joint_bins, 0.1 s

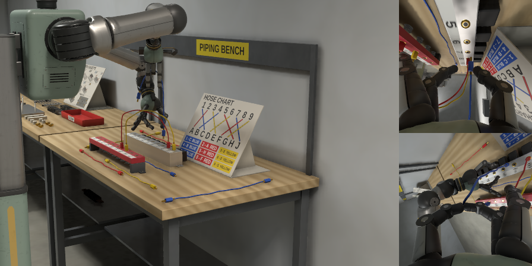R joints 100 -5 -88 78 -52 -3 -73, 545 303 378, 24 63 -74, -27 -69 -67, 0, tips 0 -12 129, 23 79 145, 0 3 131, -23 78 145. L joints 85 53 -111 65 -56 47 -74, 574 336 137, -3 -65 -76, 100 -5 0, 28, tips 0 24 145, 23 -100 131, 0 -22 146, -23 -100 131. Torso joints 877. Base. Camera -364 -1832 608, 46 86 -21, 88 -47 0

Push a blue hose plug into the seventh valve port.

126 127 127 129 129 125 129 1 128 128 128 128 128 128 128 128 128 128 128 128 128 128 128 128 128 128 128 58 128 128 128 128 128 128 128 128 128 128 128 128 128 128 128 128
